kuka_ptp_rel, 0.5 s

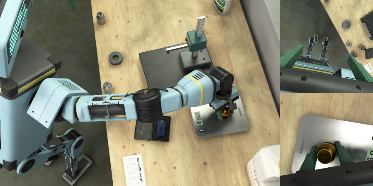R joints -32 121 25 51 -76 74 -85, 477 -742 39, -13 -36 -92, -93 36 -1, 43. L joints 160 -2 -75 66 -53 115 -97, 362 -56 398, 0 0 -100, 0 -100 0, 110. Torso joints 398. Camera -136 -826 1429, 32 28 -91, 59 -81 -4

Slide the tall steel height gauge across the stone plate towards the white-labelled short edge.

R: PTP_REL {A1 -0.12, A2 0.05, A3 0.03, A4 -0.15, A5 0.10, A6 -0.02, A7 -0.09}
R: GRIP(71.6)
L: PTP_REL {A1 0.00, A2 -0.07, A3 -0.01, A4 -0.12, A5 -0.03, A6 0.03, A7 -0.05}
